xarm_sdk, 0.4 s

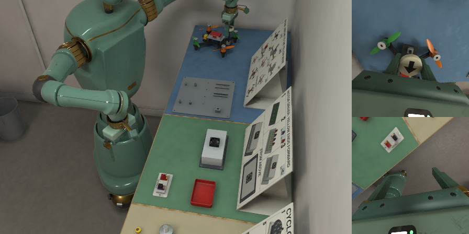R 539 -435 1067, 0 0 -100, 0 -100 0, 110. L 352 597 967, 0 0 -100, 13 -99 0, 49. Base. Camera 1234 -983 2006, -46 56 -68, 80 60 -4
right.set_servo_cartesian([539.1, -434.7, 1066.7, -180.0, 0.1, 0.0])
right.set_gripper_position(850)
left.set_servo_cartesian([352.4, 597.0, 966.6, 179.9, -0.1, 7.6])
left.set_gripper_position(376)
base.move(0.0, 0.0, 0.0)

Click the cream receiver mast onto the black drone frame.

right.set_servo_cartesian([539.2, -434.8, 1066.5, -180.0, 0.0, 0.0])
left.set_servo_cartesian([352.8, 597.4, 959.9, 180.0, -0.1, 7.7])
left.set_gripper_position(302)
base.move(0.2, -0.1, 0.0)
